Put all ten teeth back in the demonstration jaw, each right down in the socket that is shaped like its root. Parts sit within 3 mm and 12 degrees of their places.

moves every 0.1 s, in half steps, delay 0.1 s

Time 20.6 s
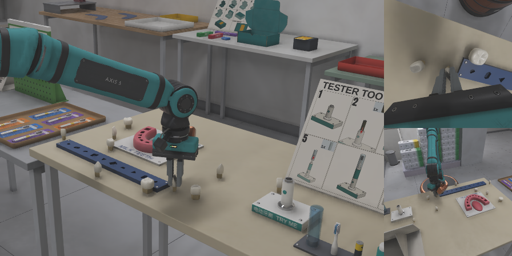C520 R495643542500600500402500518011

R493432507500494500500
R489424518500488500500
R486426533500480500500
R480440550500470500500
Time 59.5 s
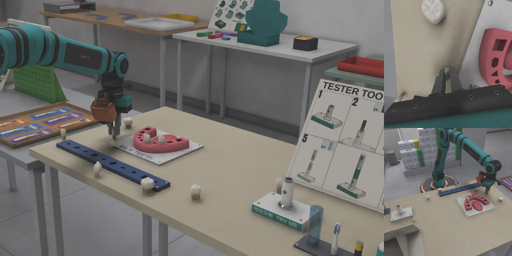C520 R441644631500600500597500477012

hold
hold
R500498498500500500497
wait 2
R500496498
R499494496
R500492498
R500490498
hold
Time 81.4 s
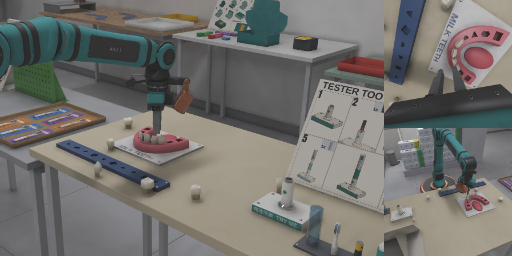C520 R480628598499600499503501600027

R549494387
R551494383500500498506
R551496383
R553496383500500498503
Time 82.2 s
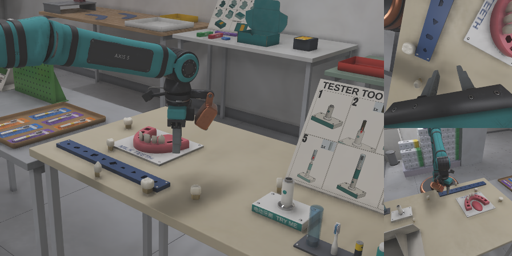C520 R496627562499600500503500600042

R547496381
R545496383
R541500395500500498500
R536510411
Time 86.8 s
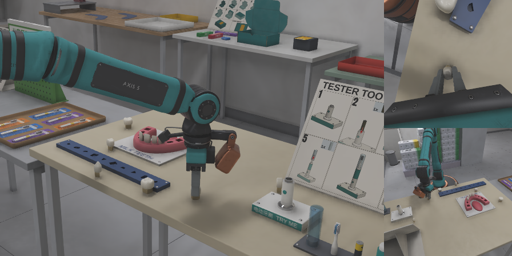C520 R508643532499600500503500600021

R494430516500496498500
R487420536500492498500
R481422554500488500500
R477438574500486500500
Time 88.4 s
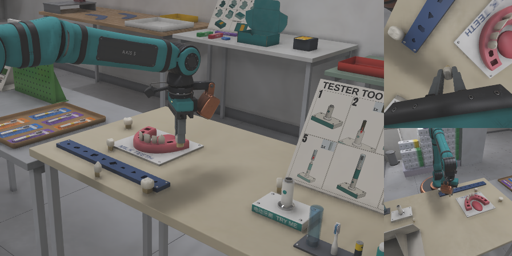C520 R496626578500600500472501596021

R473498598500482500500
R474496595502482501500
R473496590502482501500
R478502577502484501500
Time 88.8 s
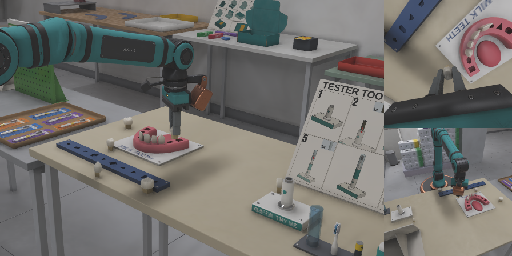C520 R492626594501600499463501593021

R480512566502488501500
R487524542502492501500
R492530525
R497528510
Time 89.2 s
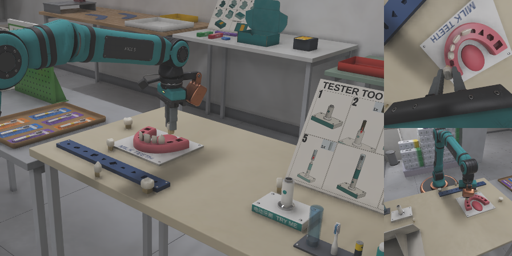C520 R489628605500600500456500590021

R499522502
R499514497
hold
hold
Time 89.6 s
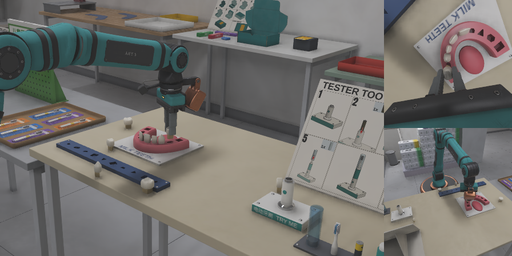C520 R488632607500600500455500589021

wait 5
R502496496
hold
hold
hold
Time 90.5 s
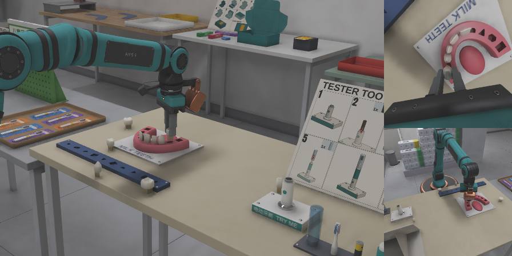C520 R489633607500600500455500589021

hold
R496498498500498500500
R495500502
R494504504498498499500
R495506502
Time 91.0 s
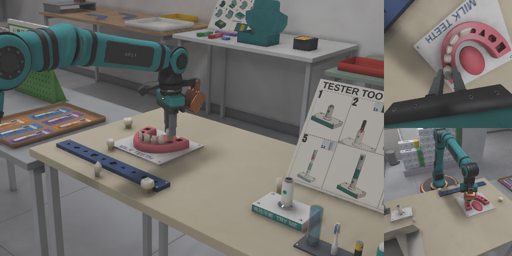C520 R488633607500600500454500589021

R498506499
R499506497
R499506497
R501506498
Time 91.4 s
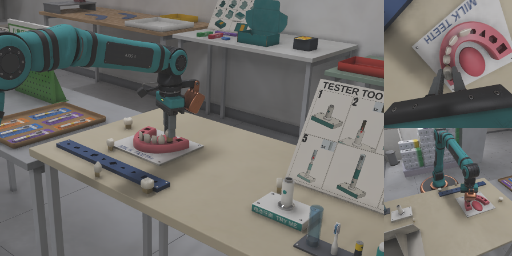C520 R488634607500600499454501589021

R500506500
R500506500
R499506497
R499506497
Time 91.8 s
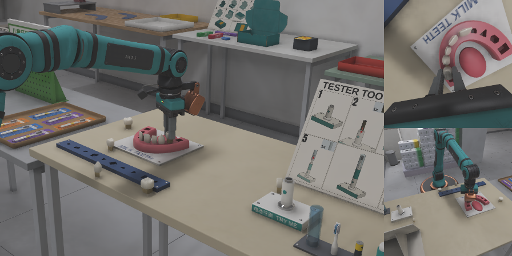C520 R488636607500600499454501589021

R499508497
R499506497
R499506497
R499506497
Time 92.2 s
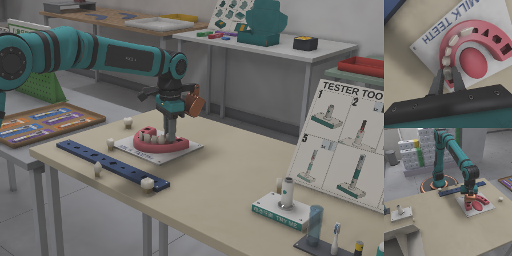C520 R488637607501600499454501589021

R499506497
R499506497
R499506497
R498508499
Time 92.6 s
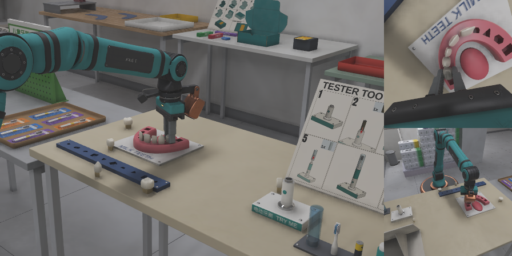C520 R488639607501600499454501589021

R498506499
hold
R499498497
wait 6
R499498497500500500515
R499498497500500500509
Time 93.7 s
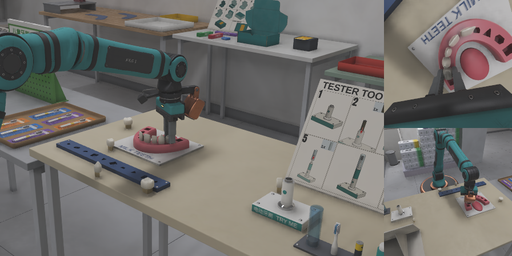C520 R488639607501600499454501589021

hold
hold
R499494497
R499486497
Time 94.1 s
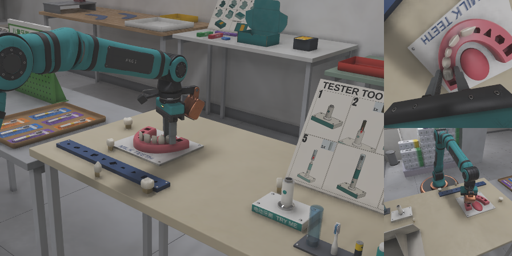C520 R488639607501600499454501589030

R499474497
R501460498
R501450498
R501450498
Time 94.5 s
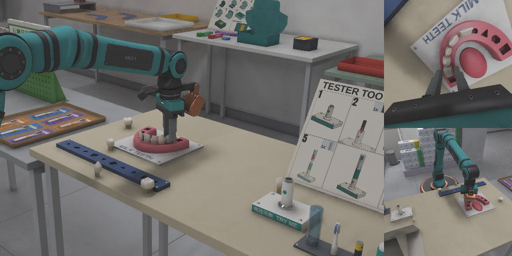C520 R488635607501600499454501589030

R501456498
hold
R499484497
hold
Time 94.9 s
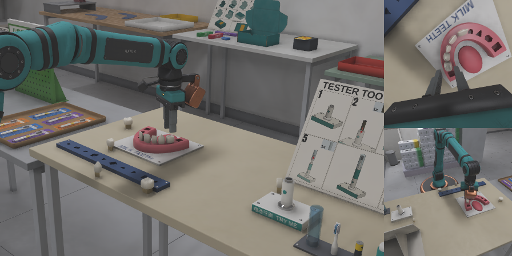C520 R488629607501600499454501589030

hold
hold
R499494488500498500500
R497492476500496500505
R493488453500494500500
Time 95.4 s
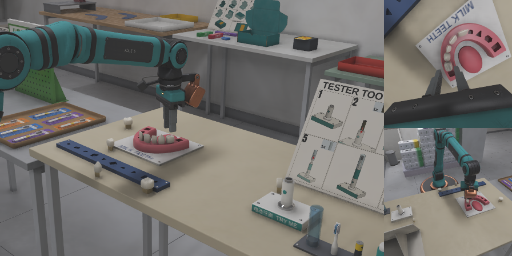C520 R488629607500600499454501589030

R489488431500490500504
R484490407502486501500
R481494391502484501508
R476496378500482500500
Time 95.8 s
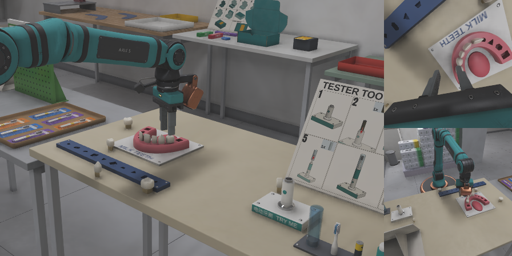C520 R487628596500600499449501586046

R475496372500482500505
R476498372500480500500
R475498371500480500500
R477498372500480500500
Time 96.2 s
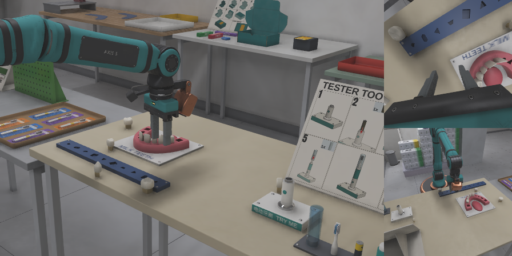C520 R483628576500600500440500580052

R480496373500482500500
R480498373500482500500
R481500375500482500500
R482504389500484500500
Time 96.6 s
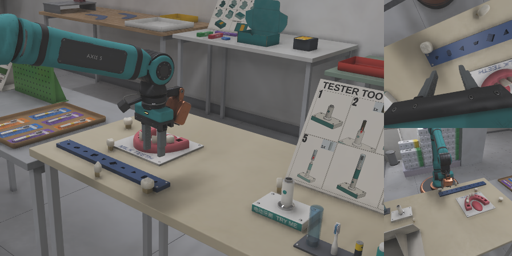C520 R480628556500600500432500573052

R484508407500486500500
R489522432497490500500
R494534456497492500500
R497546476
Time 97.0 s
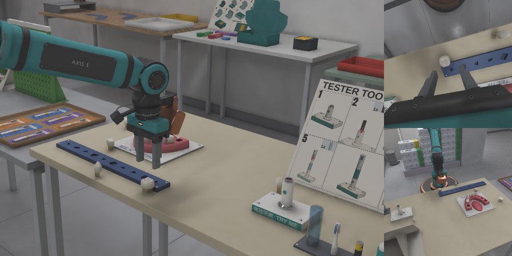C520 R477630541500600500426500568052

R498552489
R497552494
R497548497
R499538499
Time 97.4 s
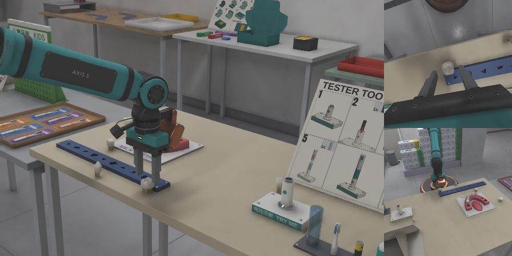C520 R477639539500600500425500567052

R499528499
hold
R499506499
hold
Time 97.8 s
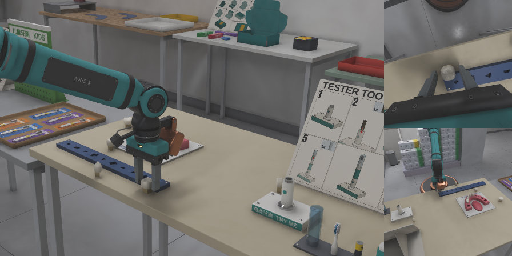C520 R477643539500600500425500567052

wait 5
R499498501
hold
hold
R499498499500500500496
R499498499
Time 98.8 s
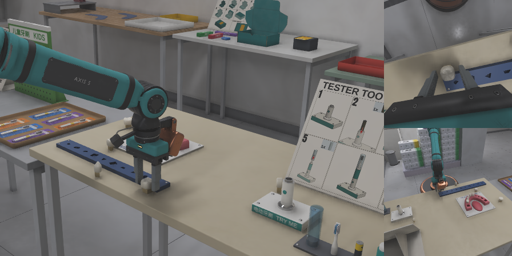C520 R477644539500600500425500567049

R499498499500500500496
hold
R500498500500500500496
hold
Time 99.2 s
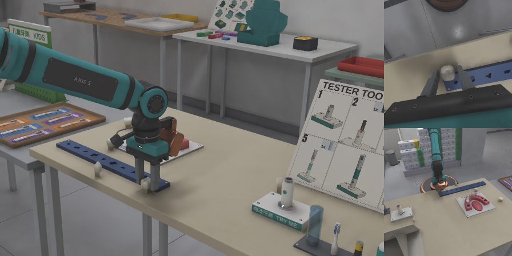C520 R477644539500600500425500567040

hold
R499498499501500499496
hold
R499496499500500500496
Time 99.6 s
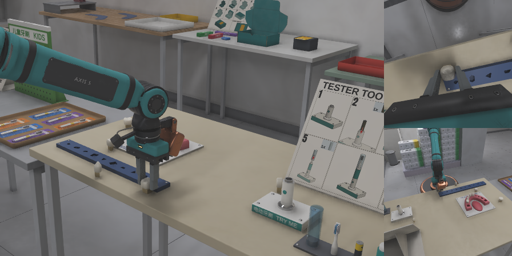C520 R477644539500600500425500567036

hold
R499498499500500500496
R497498500
R497498500500500500496
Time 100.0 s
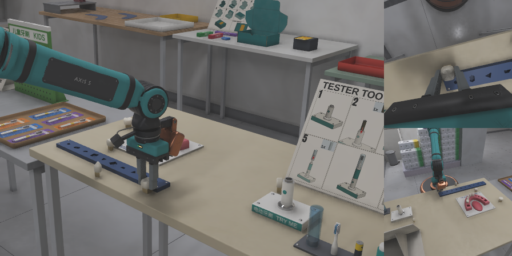C520 R477644539500600500425500567031

hold
hold
hold
R499484499
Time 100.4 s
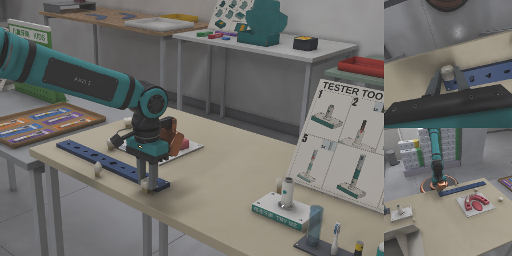C520 R477644539500600500425500567031

R500468500
R501446504
R502430511501502499500
R506420524
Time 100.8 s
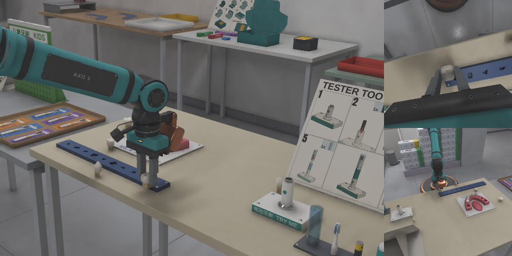C520 R477639540500600500425500567031

R509420540500504500500
R514438560500504500500
R519460577500506500500
R524478587500506500500
